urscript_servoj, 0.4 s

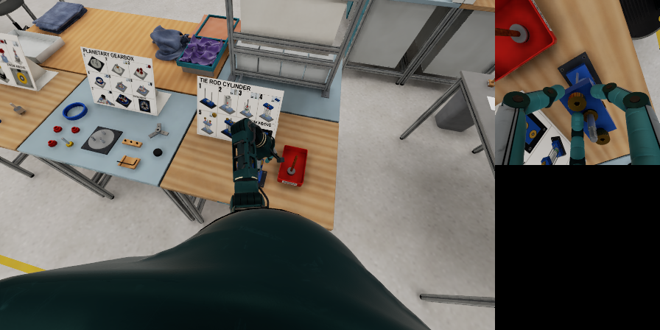R joints -15 27 71 -39 -89 -105, 545 56 960, 0 0 -100, -46 89 0, 42, tips 0 -29 153, 25 15 153, -25 15 153. Torso joints 842. Base. Camera 94 14 1720, 48 11 -87, 21 -98 0
servoj([-0.2701, 0.4698, 1.2421, -0.6831, -1.5469, -1.8270])
rq_move(183)
set_thumb([0.000, -0.029, 0.153])
set_index([0.025, 0.015, 0.153])
set_middle([-0.025, 0.015, 0.153])
set_torso([0.842])
set_base([0.000, 0.000, 0.0000])

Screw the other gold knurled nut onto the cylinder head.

servoj([-0.2673, 0.4446, 1.2743, -0.6674, -1.4877, -1.9088])
rq_move(185)
set_thumb([0.000, -0.027, 0.153])
set_index([0.024, 0.014, 0.153])
set_middle([-0.024, 0.014, 0.152])
